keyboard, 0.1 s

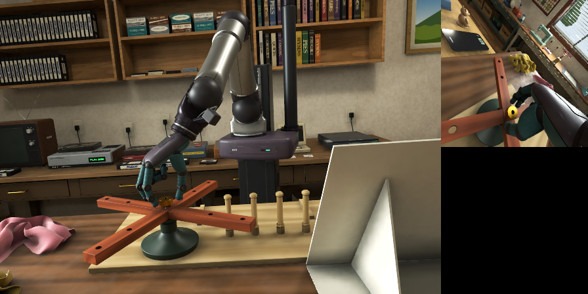R -132 222 625, 1 100 1, -92 1 -40, 38, tips 15 20 125, 24 73 125, 6 73 125, -10 39 64, -21 40 58. Base. Camera 348, -1 19 98, 100 7 0

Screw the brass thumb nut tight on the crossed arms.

> a1 q9
